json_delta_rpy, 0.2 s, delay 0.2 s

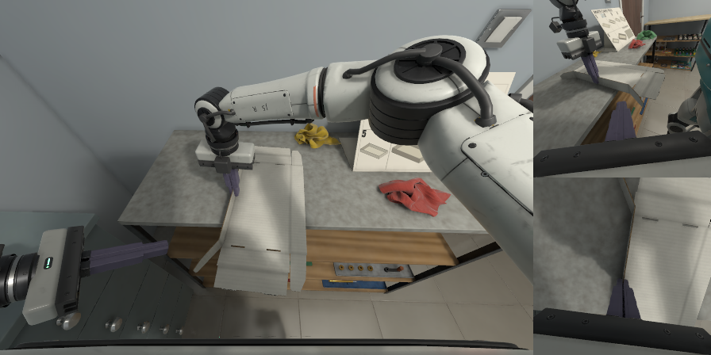R 478 95 921, 0 0 -100, -10 -99 0, 1. L 291 222 967, 42 -76 -50, -87 -48 -1, 0. Base. Head 0 49. Camera 148 0 1353, 66 0 -75, 0 -100 0

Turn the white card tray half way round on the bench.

{"right": {"position": {"x": 10.6, "y": -4.5, "z": 0.1}, "rotation": {"roll": 0.4, "pitch": 0.2, "yaw": -7.5}, "grip": 0.00}}
